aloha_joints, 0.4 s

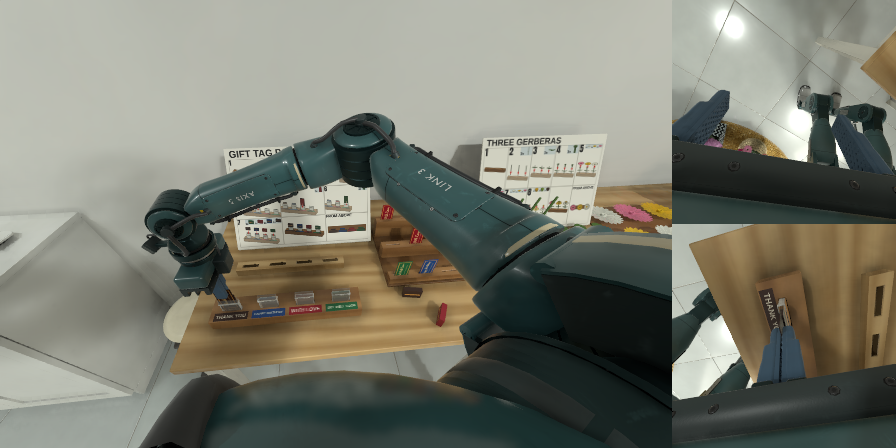R joints 95 3 -107 81 -81 74 8, 444 54 107, -2 1 -100, 92 -38 -2, 0. L joints 85 85 -75 120 95 -98 36, 352 378 213, 0 0 -100, 0 -100 0, 110. Torso joints 378. Base. Head -28 42. Camera 103 -39 533, 65 -35 -67, -47 -88 0
[1.483, 1.475, -1.313, 2.094, 1.650, -1.719, 0.625, 1.00, 1.651, 0.048, -1.863, 1.406, -1.416, 1.299, 0.146, 0.00, 0.378, 0.000, 0.000, 0.000, -0.490, 0.734]

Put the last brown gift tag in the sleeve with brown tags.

[1.483, 1.475, -1.313, 2.095, 1.650, -1.719, 0.625, 1.00, 1.641, 0.046, -1.870, 1.404, -1.424, 1.289, 0.148, 0.00, 0.378, 0.000, 0.000, 0.000, -0.490, 0.734]
